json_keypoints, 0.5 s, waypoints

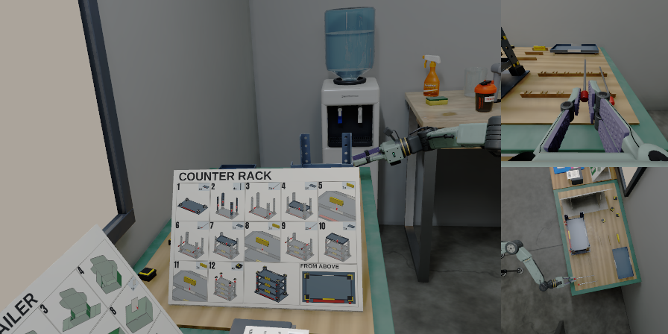R 947 -359 74, 95 0 -31, 0 -100 0, 13. Base. Camera 997 1216 627, 20 -92 -33, -98 -18 -7
{"arm": {"points": [832.7, -358.3, 111.2, 946.9, -342.3, 74.1, 946.7, -375.0, 74.1]}, "base": [0.0, 0.0, 0.000]}

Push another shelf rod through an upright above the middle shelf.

{"arm": {"points": [720.5, -226.4, 195.0, 833.8, -218.1, 155.1, 833.5, -238.5, 155.3]}, "base": [0.2, 0.0, 0.000]}
